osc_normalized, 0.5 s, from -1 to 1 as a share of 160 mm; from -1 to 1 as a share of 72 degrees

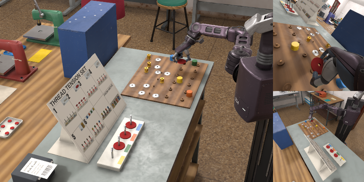R 159 -589 55, 1 21 -98, 100 -6 0, 27, tips 14 13 91, 13 67 92, 5 37 53, -8 34 48, -18 34 43. Base. Camera 834 1130 1127, -19 -80 -57, -97 25 -2

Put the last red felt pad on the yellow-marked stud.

[0.074, 0.081, 0.109, 0.000, 0.000, 0.000, 0.70, -0.001, -0.009, -0.001, 0.000, 0.000, 0.000, 0.000, 0.006, -0.007, -0.006, 0.005, -0.005, 0.000, 0.000, 0.000, 0.000, 0.000, 0.000]
